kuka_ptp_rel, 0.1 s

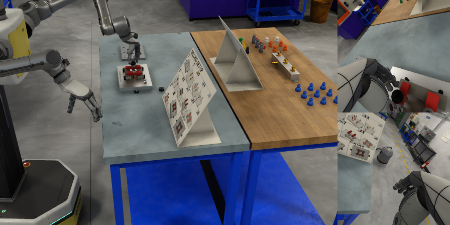R joints 20 105 -11 116 -101 67 -126, 502 -448 213, 0 0 -100, 94 -34 0, 104, tips 9 -10 133, 25 112 135, 6 113 135, -11 113 131. L joints 94 63 -100 119 76 -84 141, 616 251 99, -8 -19 -98, -43 -88 21, 37, tips 14 -24 134, 26 -77 135, 7 -77 135, -11 -43 71. Torso joints 701. Base. Camera 843 -1717 1035, -1 84 -54, 100 2 0

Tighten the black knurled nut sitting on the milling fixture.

R: PTP_REL {A1 -0.05, A2 0.03, A3 -0.01, A4 0.04, A5 -0.03, A6 -0.06, A7 0.06}
L: PTP_REL {A1 -0.09, A2 -1.41, A3 0.41, A4 -2.05, A5 3.65, A6 -1.79, A7 7.02}
L: GRIP(36.7)
